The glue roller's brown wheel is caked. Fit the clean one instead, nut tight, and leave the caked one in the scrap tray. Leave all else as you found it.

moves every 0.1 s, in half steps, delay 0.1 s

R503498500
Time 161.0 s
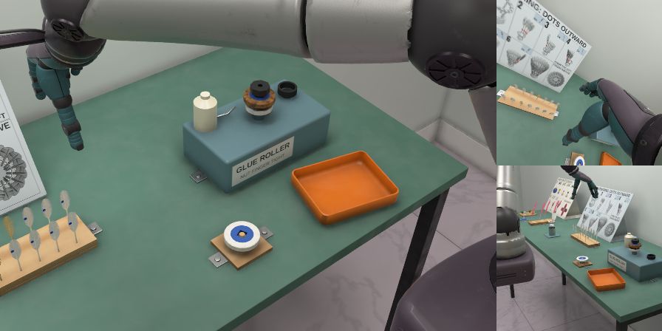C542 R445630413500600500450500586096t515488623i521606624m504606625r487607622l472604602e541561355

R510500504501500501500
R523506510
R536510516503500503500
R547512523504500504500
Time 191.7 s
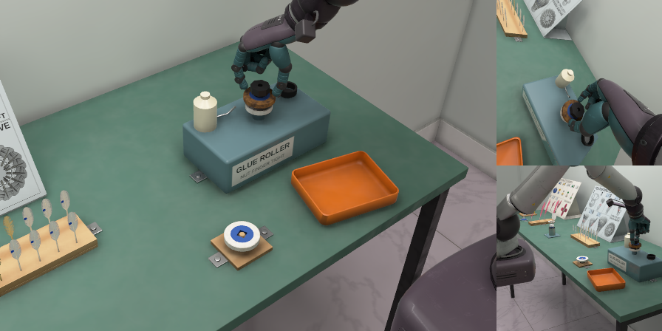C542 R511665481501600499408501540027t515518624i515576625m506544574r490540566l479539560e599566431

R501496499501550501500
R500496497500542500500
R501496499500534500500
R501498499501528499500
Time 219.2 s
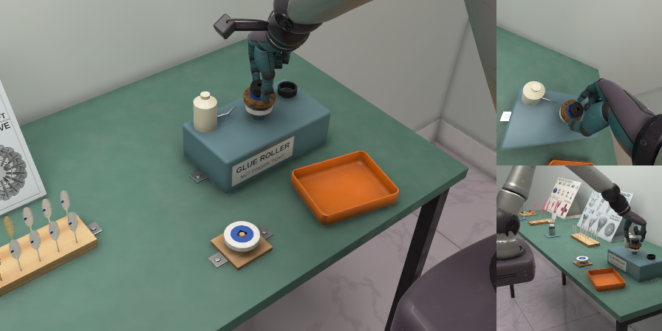C542 R511664481500600500476500597026t515518624i515575626m507543573r490540564l479539557e552556395

Rr500500502
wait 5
Rt499505500i500494500
hold
Rt500504500i500494500
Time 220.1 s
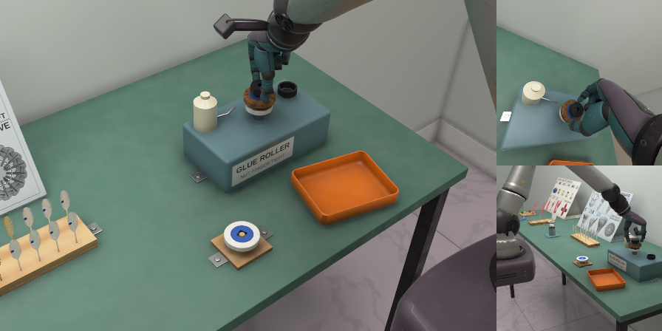C542 R511664481500600500476500597023t515520624i515573626m507544574r490540566l479539559e552556394

Rt500504500i500494500
Ri500498499
Rt500504500i500499499
Rt501502500i501494499
Rt501507498i502489498m500500498r500500498l500500499
Rt501511497i502484496m500500497r500500497l500500497
Rt501512497i502484496m500500497l501500497
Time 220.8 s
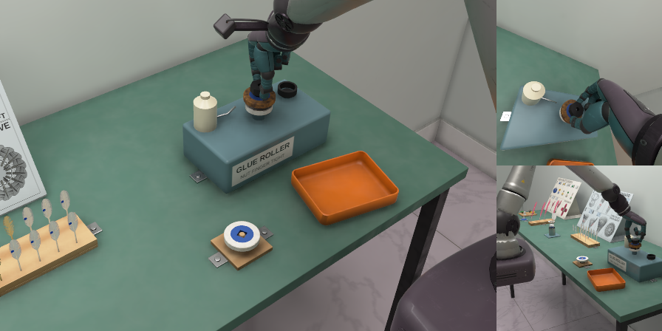C542 R511664481500600500476500597017t515525624i515569626m507544573r490540565l479539559e552556395

Rm500500497r500500497
Rm500500497r500500497l501501498
Rm500500497l500500498
Rm500500497r500500497l500500498
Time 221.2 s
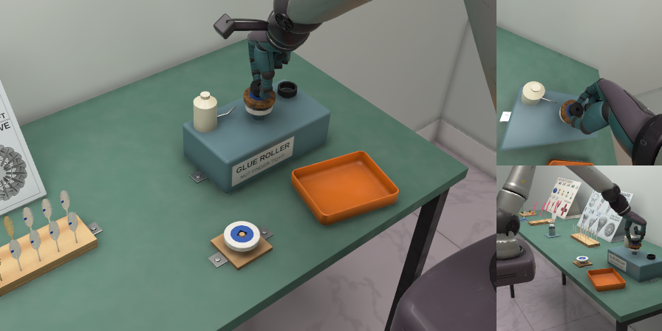C542 R511664481500600500476500597016t515525624i515568625m507544568r490540561l479540555e552556395

Rm500500497l500500498
Rm500500497r500501497l500501498
R503498500
Rm500500497l500501499
hold
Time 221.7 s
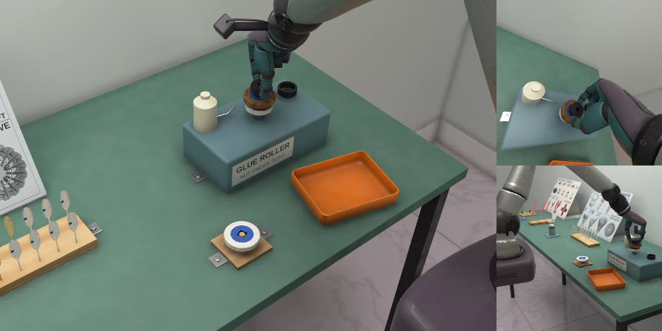C542 R511664481500600500476500597016t515525624i515568625m507544565r490541558l479540552e552556395

Rm500501498r499501499l500501499
hold
hold
Rr500501499l500501499
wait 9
R501498499500498500500
R501498499500488500500
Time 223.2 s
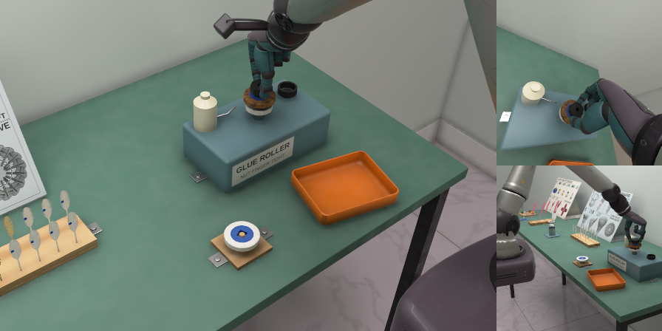C542 R511664481500600500476500597017t515525624i515568625m507545562r490542556l478542551e552556395

R501498499500478500500
R503498500500472500500
R503498500500472500500
R503498500500472500500
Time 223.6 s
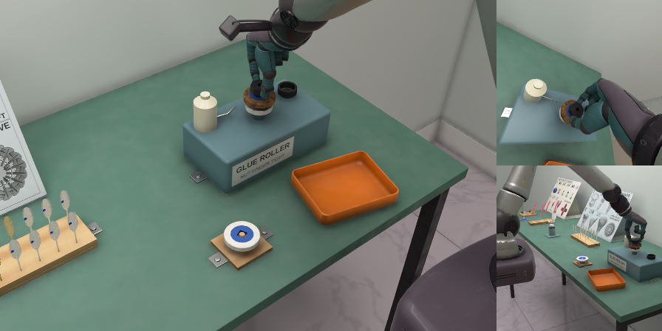C542 R511664481500600500465500593017t516525624i515567625m507545562r490542556l478542551e558555400

R501498499500474500500
R503498497499474501500
R503498497499476501500
R504498498500476503500
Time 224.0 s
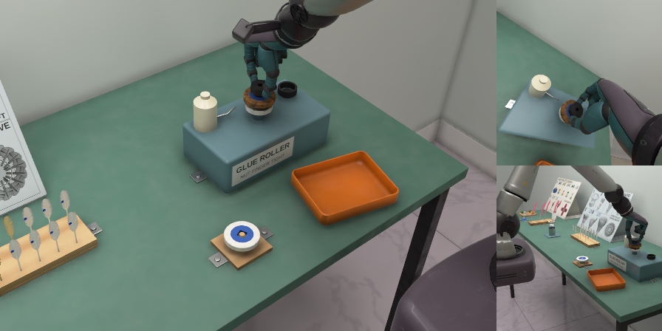C542 R511664481500600500450501587017t516525624i515567625m507545562r490542556l478542551e567554406

R501498499501476501500
R501498499500474500500
R501498499500474500500t499511497r500501500
R503498500499474501500
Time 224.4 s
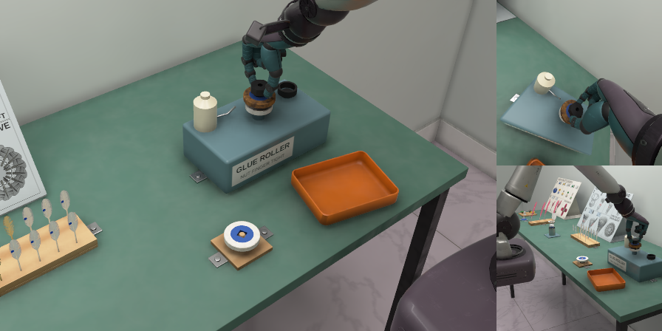C542 R511664481500600500438500578017t516525624i515567625m507545562r490542556l478542551e575554412

R504498498499474501500
R503498500499472501500
R503498500500470500500
R503498500500470500500
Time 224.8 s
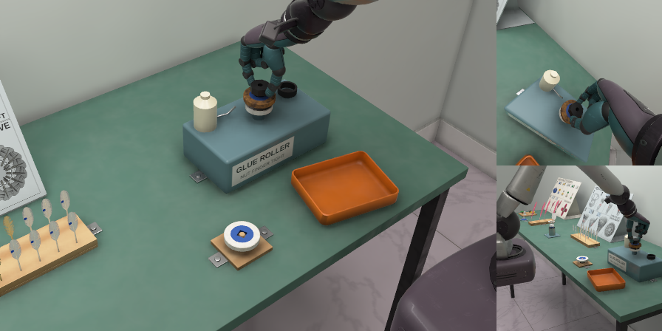C542 R511664481500600500426500567017t516525624i515567625m507545562r490543556l478542551e584557419

R503498500500468500500
R503500500499464501500
R503500500499462501500
R504498498499462501500
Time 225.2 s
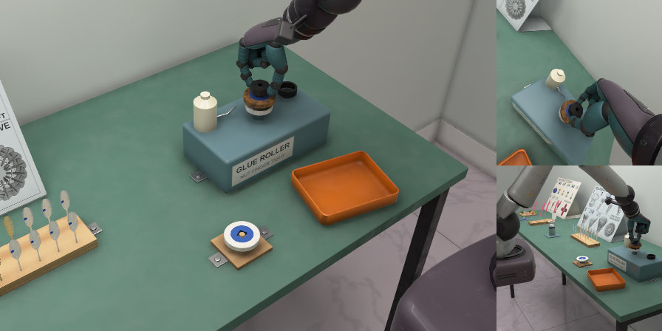C542 R511664482500600500414500551017t516525624i515567625m507545562r490543556l478542551e594562426

R501498499500462500500
R501498499500464500500
R501498499500476500500
hold
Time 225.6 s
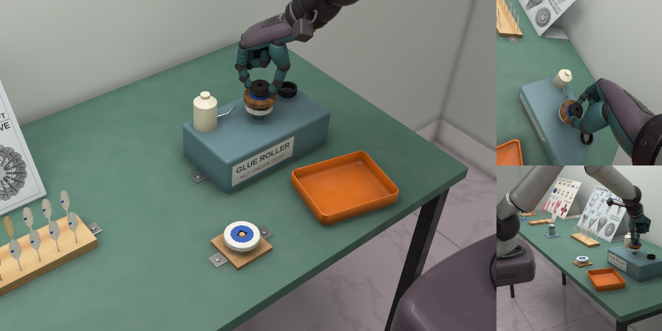C542 R511664482500600500405500531017t516525624i515567625m507545562r490543556l478542551e601568433

R501498499500496500500
hold
hold
R503498500500494500500
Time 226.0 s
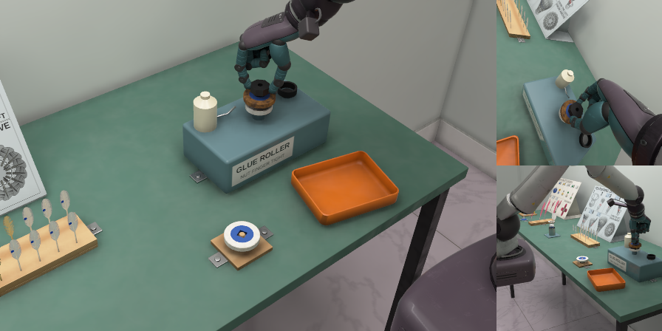C542 R511664482500600500404500528017t516525624i515567625m507545562r490543556l478542551e601569433

R501500499500474500500
R501500499500452500500
R501498499499436501500
R501498499499432501500
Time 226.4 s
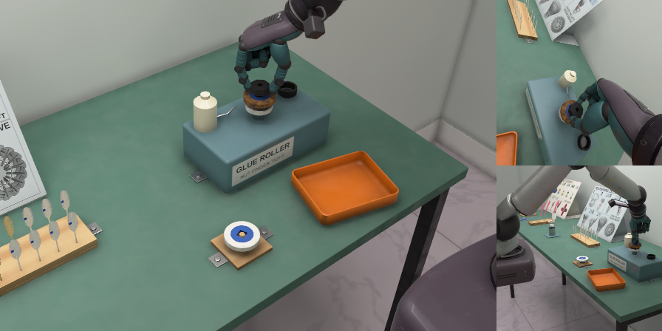C542 R511664482500600500401500510017t515524624i515567625m507545562r490543556l478542551e605576439

R501498499499432501500
R501498499500432500500t498511497
R501498499500434500500
R501498499500434500500
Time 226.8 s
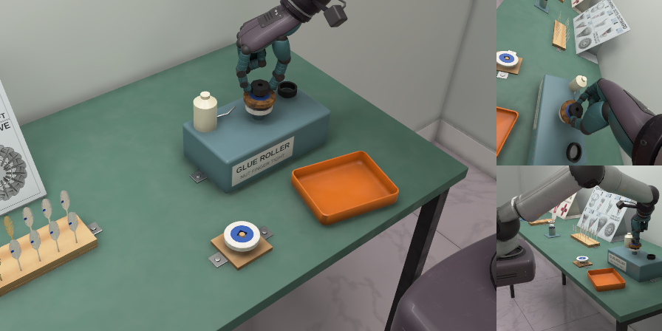C542 R511664482500600500405500470017t515524624i515567625m507545562r490543556l478542551e605587446

R499498499500434500500
R499500499500434500500
R499498499500434500500
R501498499500434500500
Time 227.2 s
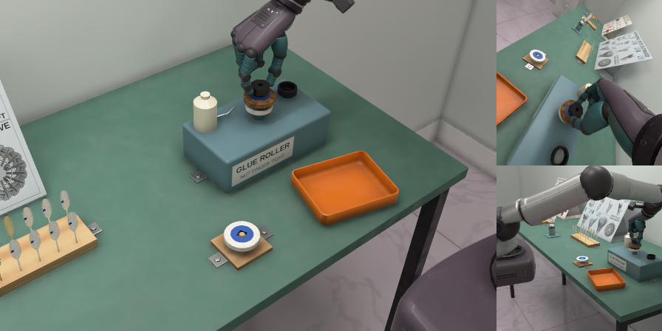C542 R511664482500600500424500435017t515524624i515567625m507545562r490543556l478542551e597596451

R501498499500432500500
R501500499500428500500
R501498499501424499500
R500500497501422499500
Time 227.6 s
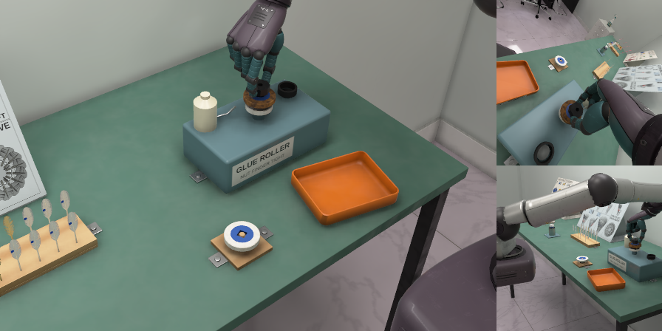C542 R511664481499600499457499410017t514525624i515567625m507545562r490543556l478542551e585602453

R500498497501438499500
hold
hold
Rt500512498
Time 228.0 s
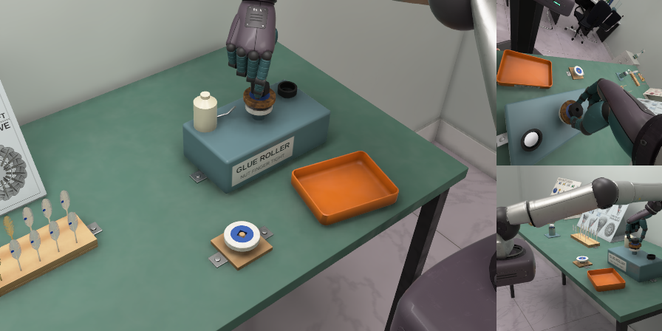C542 R511664481500600499489499401017t514524624i515567625m507545562r490543556l478542551e576605452

hold
R501498499500500500500
hold
hold
R501498499
hold
R501496499
hold
hold
R501494499
hold
R501498499
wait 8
R503498497t502512497
hold
hold
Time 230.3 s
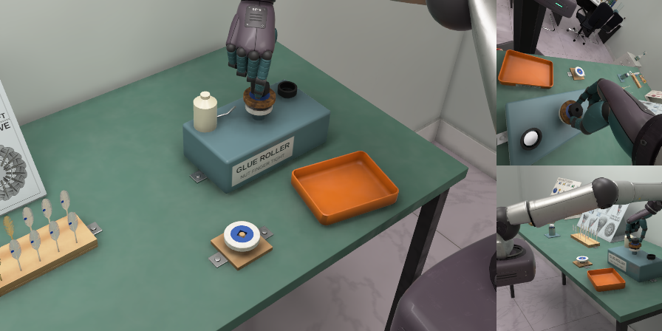C542 R511664481500600499489499401017t515524624i515567625m507545562r490543556l478542551e576605452

hold
hold
R503498500
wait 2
Rt501510498i501489497
R501498499t500504499i500496499
Rt500499500i500501500
Rt500497500i500503500
Rt500495500i500504500
hold
Rt500499500i500504500m500499503r500499502l500499501
Rm500499506r500500504l501497503
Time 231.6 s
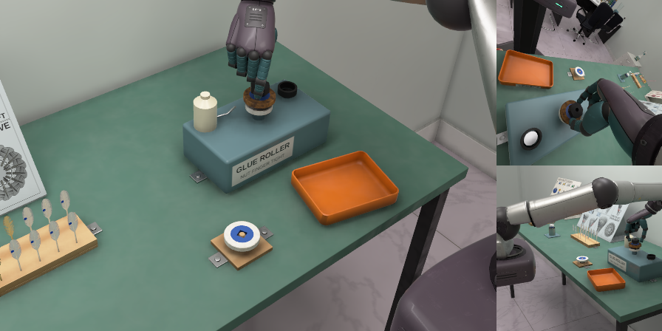C542 R511664481500600499489499401024t515519624i515572625m507545562r490543556l478542551e576605452

Rr500499503l500499504
Rm499500506r500498506l500499503
Rm499500506r500498505l500499506
Rr500499505
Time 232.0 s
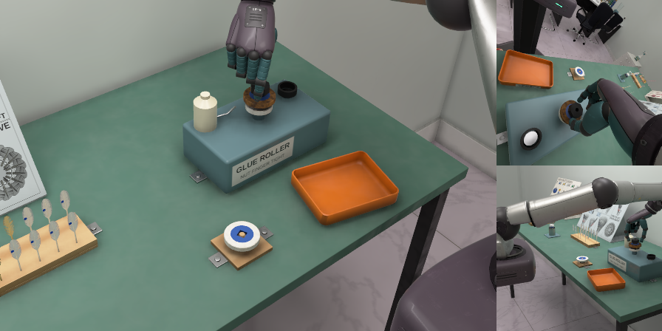C542 R511664481500600499489499401024t515520624i515574625m506544570r490541562l478540555e576605452

Rr500500502
Rm500500502r500500502
hold
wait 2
R503500500500512500500
